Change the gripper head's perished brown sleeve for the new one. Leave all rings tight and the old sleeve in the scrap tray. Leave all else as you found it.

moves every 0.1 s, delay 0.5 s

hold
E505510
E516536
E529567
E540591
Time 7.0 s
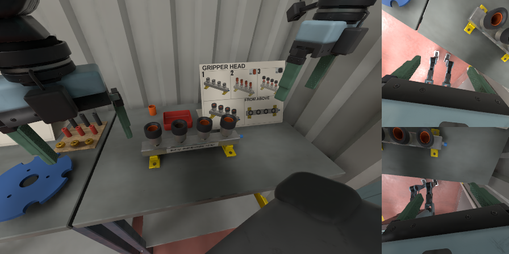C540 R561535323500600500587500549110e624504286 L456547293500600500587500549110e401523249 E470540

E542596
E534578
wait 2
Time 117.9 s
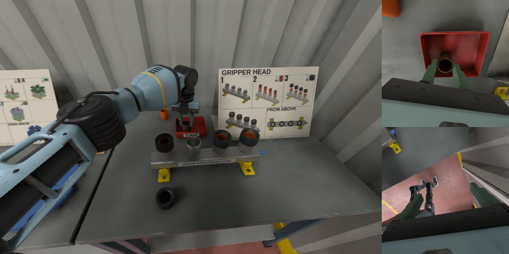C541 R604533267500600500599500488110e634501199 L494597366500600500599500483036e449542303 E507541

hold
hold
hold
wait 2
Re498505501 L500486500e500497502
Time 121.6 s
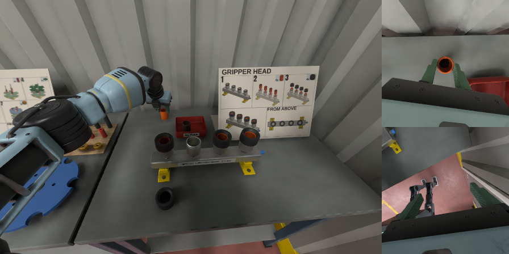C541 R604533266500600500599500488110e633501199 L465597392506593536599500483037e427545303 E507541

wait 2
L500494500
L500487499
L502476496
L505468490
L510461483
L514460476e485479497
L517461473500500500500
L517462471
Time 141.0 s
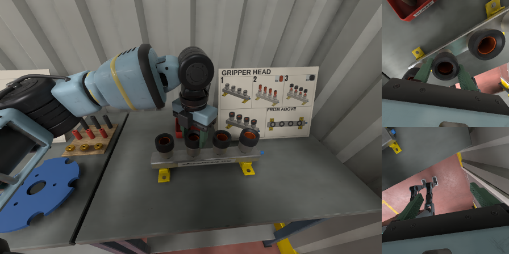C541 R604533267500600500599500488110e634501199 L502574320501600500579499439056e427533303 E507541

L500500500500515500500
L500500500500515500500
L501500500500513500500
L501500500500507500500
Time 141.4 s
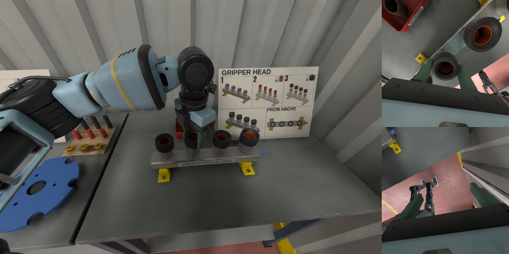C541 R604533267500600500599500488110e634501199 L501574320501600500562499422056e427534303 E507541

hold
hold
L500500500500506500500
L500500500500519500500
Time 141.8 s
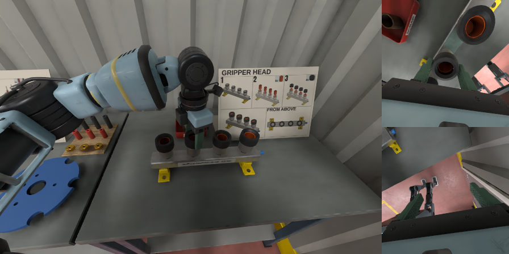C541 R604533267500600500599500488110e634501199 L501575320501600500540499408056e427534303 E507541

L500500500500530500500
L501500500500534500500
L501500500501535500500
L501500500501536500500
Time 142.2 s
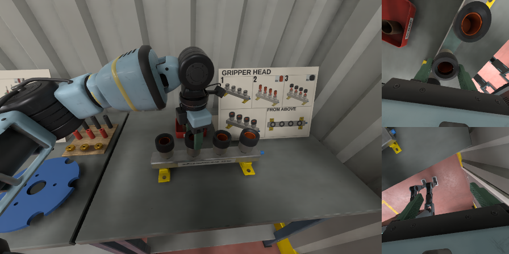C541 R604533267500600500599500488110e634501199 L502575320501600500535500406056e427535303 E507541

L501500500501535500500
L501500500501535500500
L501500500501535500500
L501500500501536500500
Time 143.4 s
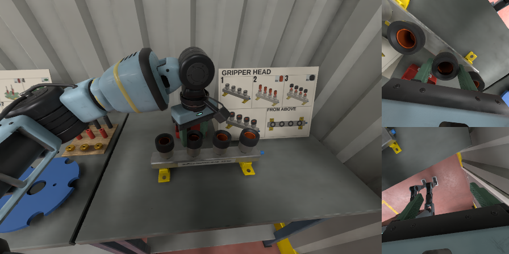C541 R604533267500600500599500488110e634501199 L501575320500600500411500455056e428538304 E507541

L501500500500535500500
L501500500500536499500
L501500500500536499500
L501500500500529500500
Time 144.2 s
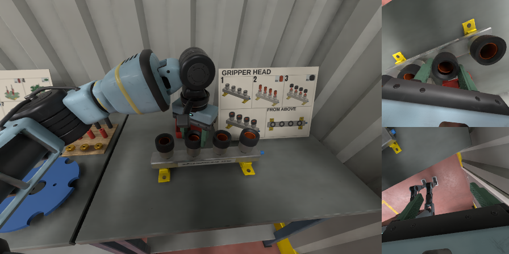C541 R604533267500600500599500488110e634501199 L502575320500600500417500556056e429539304 E507541

hold
hold
hold
hold
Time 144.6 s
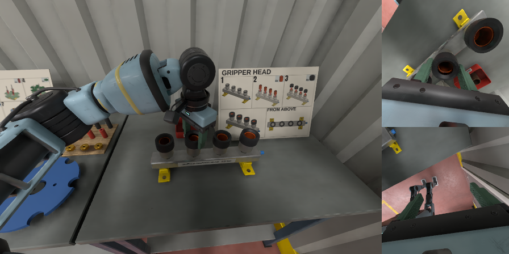C541 R604533267500600500599500488110e634501199 L502575320500600500436499577056e429540304 E507541

hold
hold
hold
hold
hold
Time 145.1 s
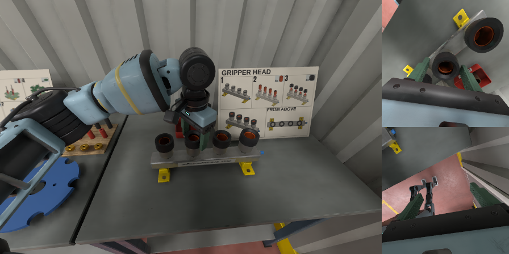C541 R604533267500600500599500488110e634501199 L501575320500600500436499577071e429540304 E507541

hold
L500500500500495500500
L500500500500483500500
L500500500500473500500
L500500500500470500500
L500500500500470500500
L500500499500469500500
L500500499500469500500
L500500500500470500500
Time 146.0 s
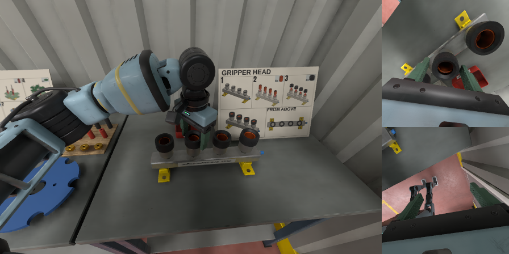C541 R604533267500600500599500488110e634501199 L501575320500600500428499569071e429540304 E507541

L500500501500470500500
L500500500500469500500
L500500500500469500500
L500500500500470500500
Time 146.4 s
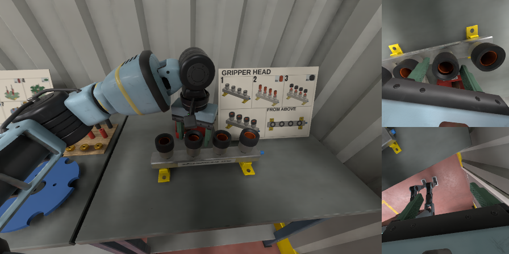C541 R604533267500600500599500488110e634501199 L501575320500600500404500529071e429541304 E507541

L500500500500470500500
L500500499500470500500
L500500499500469500500
L500500500500469500500
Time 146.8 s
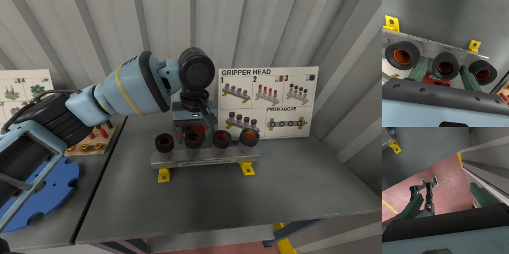C541 R604533267500600500599500488110e634501199 L501575320500600500401500483071e429541304 E507541

L500500500500469500500
L500500500500469500500
L500500500500470500500
L500500501500470499500
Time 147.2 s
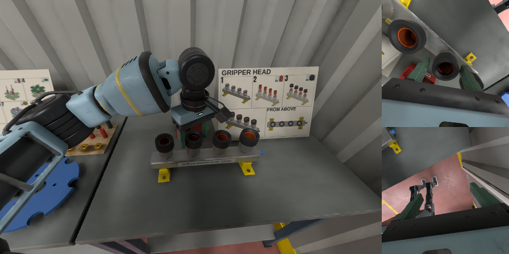C541 R604533267500600500599500488110e634501199 L502575320500600500419500441071e430542304 E507541

L500500501500469499500
L499500500499469500500
L499500500499470500500
L500500500500470500500
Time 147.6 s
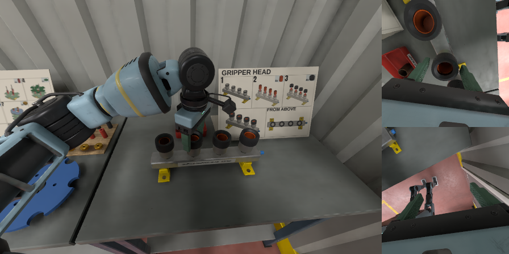C541 R604533267500600500599500488110e634501199 L502575320500600500455500411071e430543304 E507541

L500500500500469500500
L500500500500469500500
L500500500500470500500
L500500500500475500500
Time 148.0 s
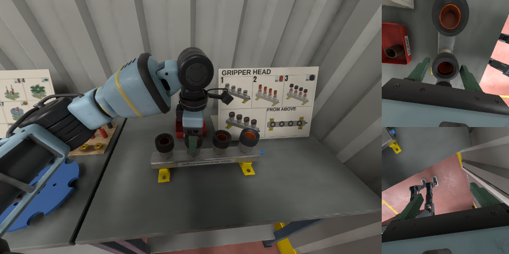C541 R604533267500600500599500488110e634501199 L502575320501600500500500400071e430544304 E507541

L500500500500486500500
hold
L501500500
hold
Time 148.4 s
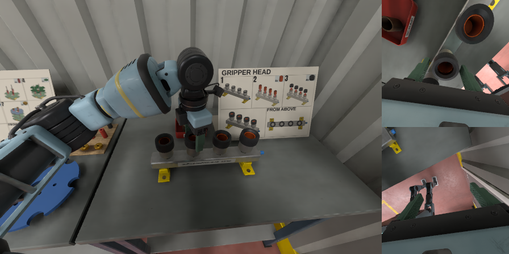C541 R604533267500600500599500488110e634501199 L501575320501600500545499411071e430545304 E507541

hold
hold
hold
L500500500500500500492
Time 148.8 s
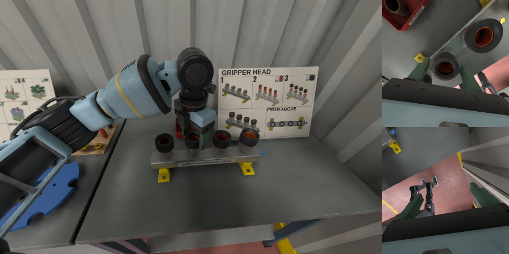C541 R604533267500600500599500488110e634501199 L501575320501600500564499424071e430545304 E507541

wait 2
L500500500500500500492
hold
L500500500500500500492
hold
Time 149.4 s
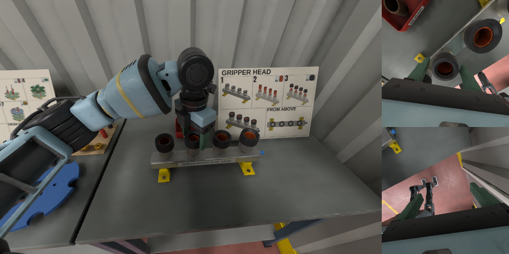C541 R604533267500600500599500488110e634501199 L502575320501600500564499423071e430545304 E507541

hold
hold
hold
hold
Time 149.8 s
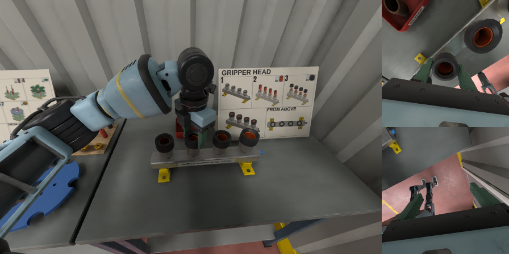C541 R604533267500600500599500488110e634501199 L502575320501600500564499423057e430545304 E507541

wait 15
L500500500500506500500
L500500500500521500500
L500500500500534500500
L500500500500539500500
L500500500500540500500
L500500500500540500500
L500500500500540500500
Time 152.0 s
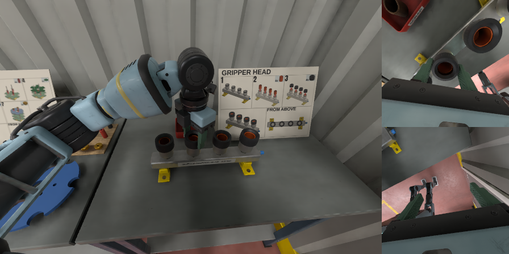C541 R604533267500600500599500488110e634501199 L502575320501600500561499421056e430545304 E507541

L500500500500539500500
L500500500500539500500
L500500500501539500500
L500500500501540500500
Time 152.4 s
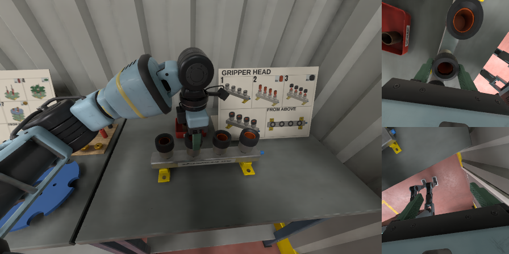C541 R604533267500600500599500488110e634501199 L502575320501600500511499401056e430545304 E507541

L500500500500540500500
L500500500500540500500
L500500500501540500500
L500500500501540500500
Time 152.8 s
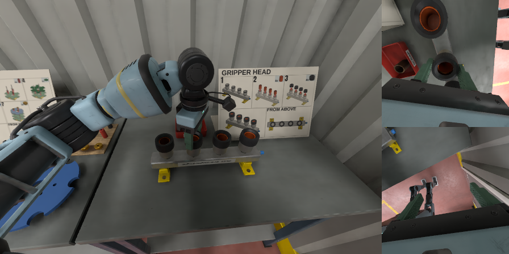C541 R604533267500600500599500488110e634501199 L502575320501600499460499408056e430545304 E507541

L500500500500539500500
L500500500500539500500
L500500500500540500500
L500500500500539500500
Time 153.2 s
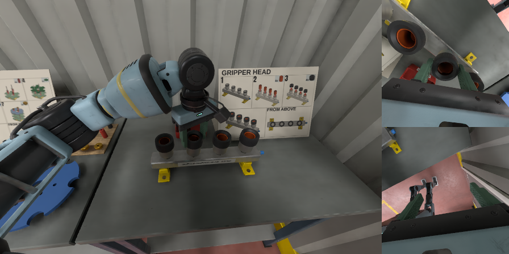C541 R604533267500600500599500488110e634501199 L501575320500600499411500453056e430545304 E507541

L500500500500539500500
L500500500500540500500
L500500500500534500500
L500500500500518500500
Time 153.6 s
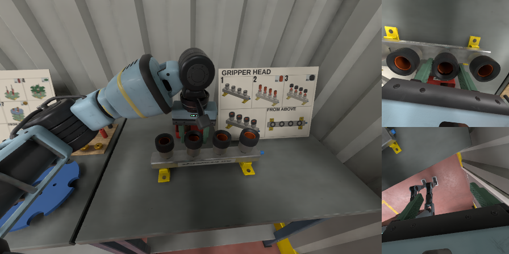C541 R604533267500600500599500488110e634501199 L501575320499600500401499512056e431545304 E507541

hold
hold
L500500500500500500515
hold
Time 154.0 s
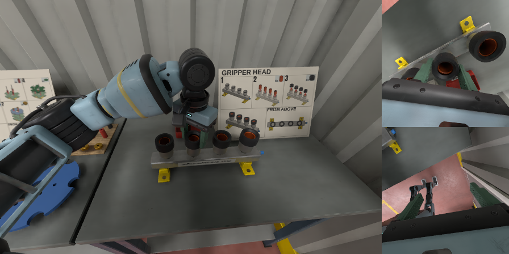C541 R604533267500600500599500488110e634501199 L501575320499600500424499565056e430545304 E507541

hold
hold
hold
hold
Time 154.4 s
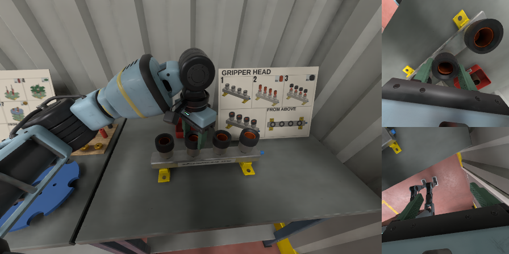C541 R604533267500600500599500488110e634501199 L501575320499600500436499577056e430545304 E507541

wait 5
L500500500500495500500
L500500500500483500500
L500500500500473500500
L500500500500470500500
L501500500500470500500
L501500500500470500500
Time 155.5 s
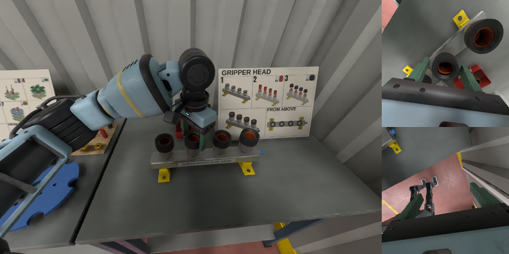C541 R604533267500600500599500488110e634501199 L501575320499600500436499577071e430545304 E507541

L500500500500469500500
L500500500500469500500
L500500500500469500500
L500500500500470500500
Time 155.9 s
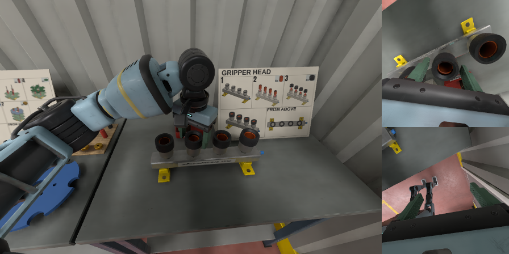C541 R604533267500600500599500488110e634501199 L501575320499600500414500550071e431545304 E507541

L500500500500470500500
L500500500500469500500
L500500500500469500500
L500500500500470500500
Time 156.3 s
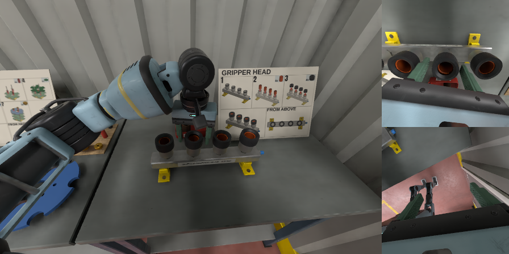C541 R604533267500600500599500488110e634501199 L501575320500600500400500506071e431547304 E507541

L500500500500470500500
L500500500500469500500
L500500499500469500500
L500500499500470500500
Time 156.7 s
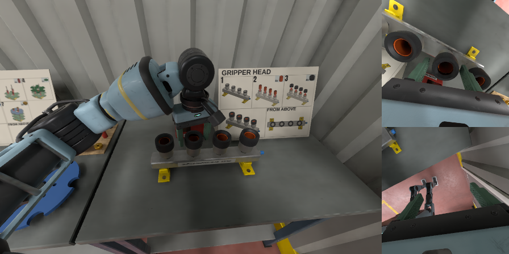C541 R604533267500600500599500488110e634501199 L501575320500600499406500466071e431548304 E507541

L500500500500470500500
L500500501500469500500
L500500501500469500500
L500500500500470499500
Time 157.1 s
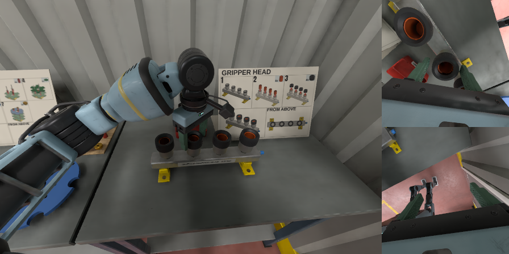C541 R604533267500600500599500488110e634501199 L502575320500600500435500424071e432549303 E507541

L500500500500470499500
L499501500499469500500
L500500500499469500500
L500500501500470500500
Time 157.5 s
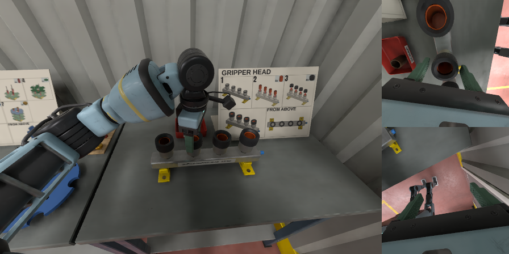C541 R604533267500600500599500488110e634501199 L502575320501600500477500403071e432550303 E507541

L500500500500470500500
L500500500500475500500
L500500500500486500500
hold
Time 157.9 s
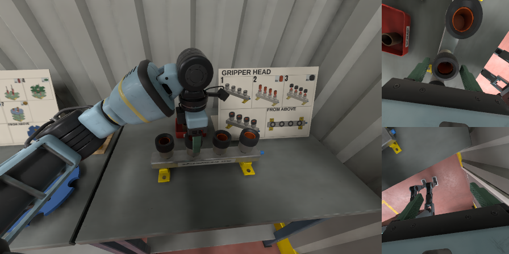C541 R604533267500600500599500488110e634501199 L502575320501600500523500403071e433552303 E507541

hold
L501500500
hold
hold
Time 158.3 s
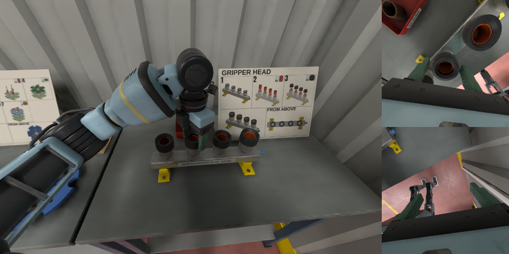C541 R604533267500600500599500488110e634501199 L502575320501600500558499419071e433554303 E507541

hold
L500500500500500500492
hold
L500500500500500500492
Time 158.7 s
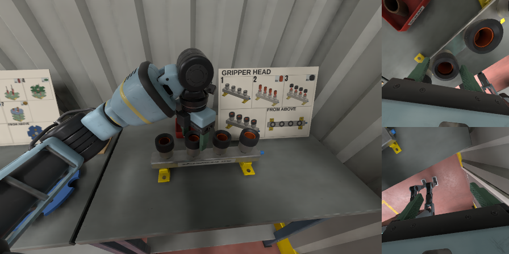C541 R604533267500600500599500488110e634501199 L502575320501600500564499424071e434554303 E507541

hold
L500500500500500500492
hold
hold
hold
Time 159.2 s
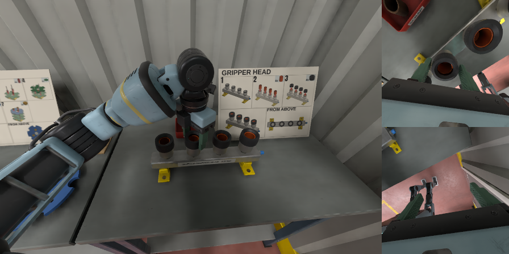C541 R604533267500600500599500488110e634501199 L502575320501600500564499424063e434554303 E507541

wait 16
L500500500500501500500
L500500500500502500500
hold
hold
L500500500500501500515e497495501
hold
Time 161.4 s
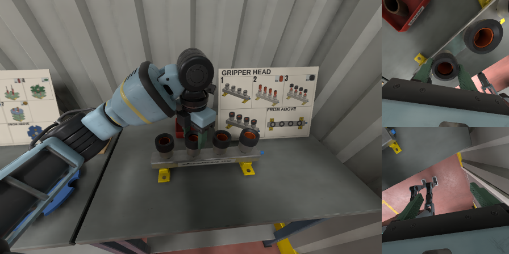C541 R604533267500600500599500488110e634501199 L502575320501600500564499424056e434554303 E507541

hold
hold
hold
hold
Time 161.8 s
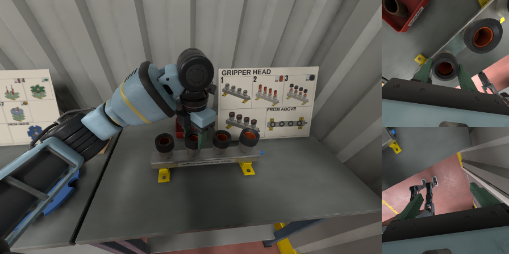C541 R604533267500600500599500488110e634501199 L502575320501600500563499423056e434554303 E507541

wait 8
Le498496500
Le494485501
Le490476502
Le489473501
Le491472500
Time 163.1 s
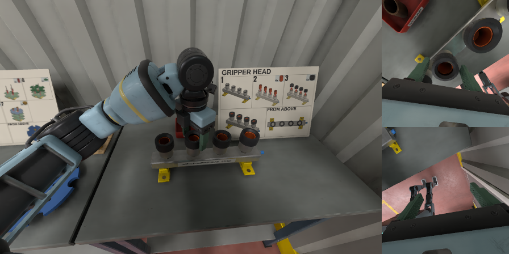C541 R604533266500600500599500488110e634501199 L502575320501600500563499422071e433552303 E507541

Le492471499
Le494472499
Le495472498
Le497479497
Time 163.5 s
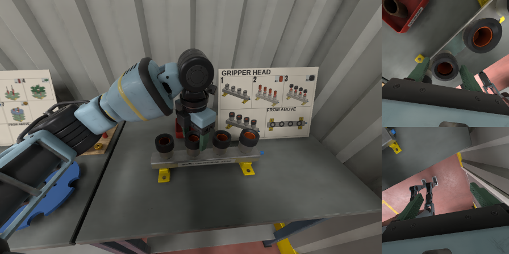C541 R604534267500600500599500488110e634502199 L502576320501600500563500422071e431547304 E507541

hold
hold
hold
hold
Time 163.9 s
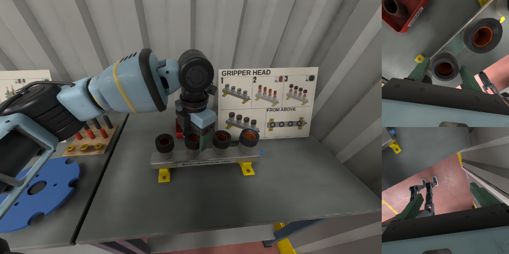C541 R604534267500600500599500488110e634502199 L502576320501600501563500422071e427535303 E507541

hold
L499499499500500501500
hold
hold
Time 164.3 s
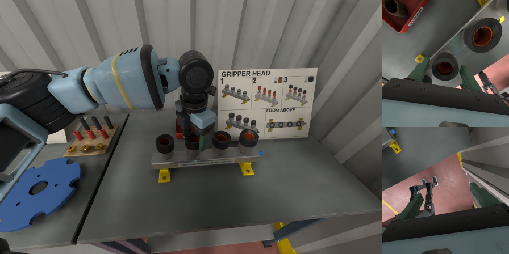C541 R604535267500600500599500488110e634502199 L502577321501600500563499422071e426530303 E507541

L500500500499500500500
hold
hold
L500500499500500500492
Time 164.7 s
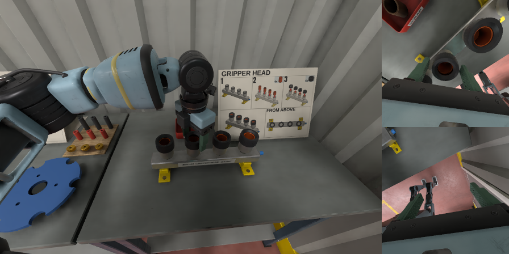C541 R604534267500600500599500488110e634502199 L502576321501600500563500422071e427530303 E507541

hold
L500500500500500500492
hold
L500500500500500500492
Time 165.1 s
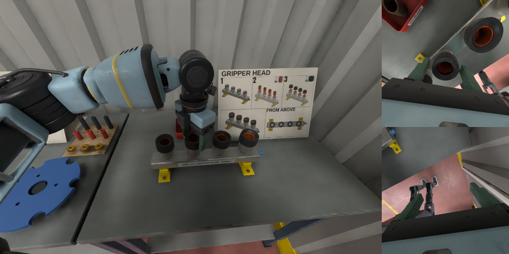C541 R604534267500600500599500488110e634502199 L502576320501600499563499422071e427530303 E507541

hold
hold
hold
hold
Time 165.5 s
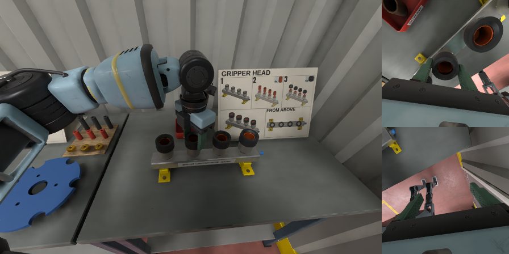C541 R604534267500600500599500488110e634502199 L501576320500600500563499422057e427530303 E507541

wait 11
L500500500500503500500
L500500500500509500500
L500500500500514500500
L500500500500516500500
L500500500500516500500
L501500500500515500500
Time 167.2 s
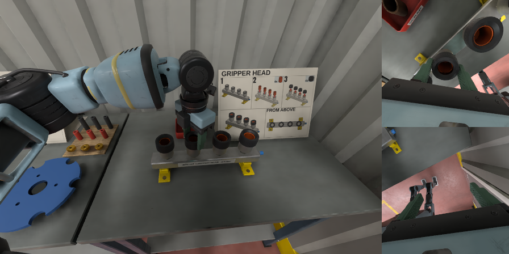C541 R604534267500600500599500488110e634502199 L501576320500600499563499422056e427530303 E507541

L501500500500515500500
L500500500500515500500
L500500500500515500500
L500500500500516500500
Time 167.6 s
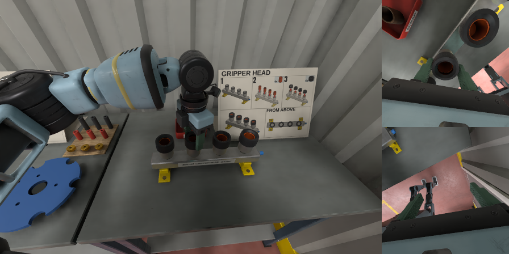C541 R604534267500600500599500488110e634502199 L501576320500600499547499412056e427531303 E507541

L500500500500516500500
L501500500500515500500
L501500500500515500500
L500500500500515500500
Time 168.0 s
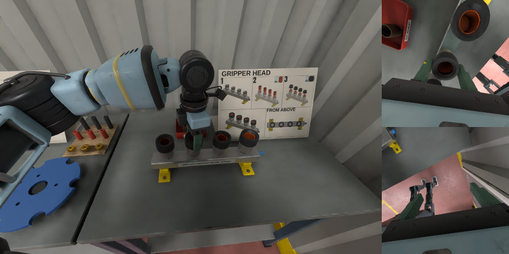C541 R604534267500600500599500488110e634502199 L502576320500600499526499404056e427531303 E507541

L500500499500515500500
L500500499500515500500
L500500500500515500500
L500500500500516500500
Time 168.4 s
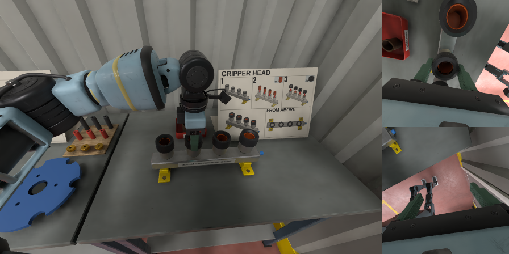C541 R604534267500600500599500488110e634502199 L501576320500600499503499400056e427532303 E507541

L500500500500512500500
hold
L500500500500501500500
hold
